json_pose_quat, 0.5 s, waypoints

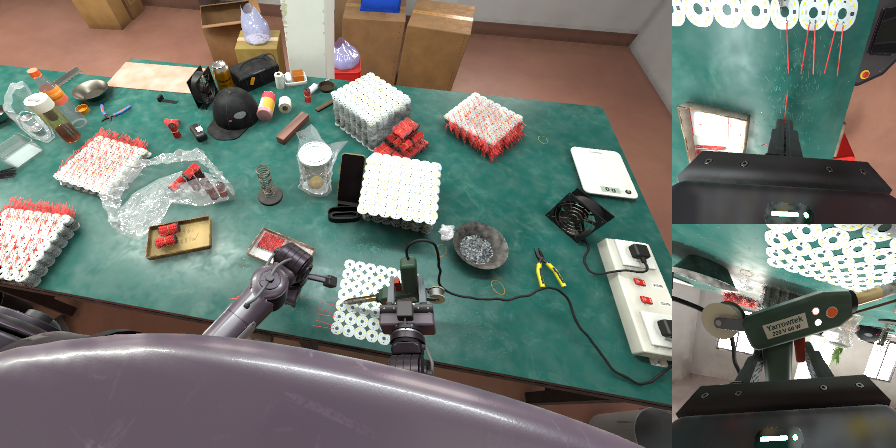R 410 -94 891, 97 5 -22, -12 94 -31, 54. L 362 182 786, 1 12 -99, -100 6 0, 0. Base. Head 12 58. Camera 120 14 1567, 52 11 -85, 21 -98 0
{"right": {"position": [0.410, -0.094, 0.891], "rotation": [0.617, -0.147, 0.768, -0.083], "gripper": 0.054}, "left": {"position": [0.362, 0.182, 0.786], "rotation": [0.045, -0.686, 0.725, 0.041], "gripper": 0.000}, "base": [0.000, 0.000, 0.000], "head": [0.210, 1.011]}

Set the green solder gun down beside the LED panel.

{"right": {"position": [0.410, -0.094, 0.892], "rotation": [0.618, -0.148, 0.768, -0.084], "gripper": 0.045}, "left": {"position": [0.382, 0.109, 0.781], "rotation": [0.058, -0.676, 0.732, 0.053]}, "head": [0.208, 1.010]}
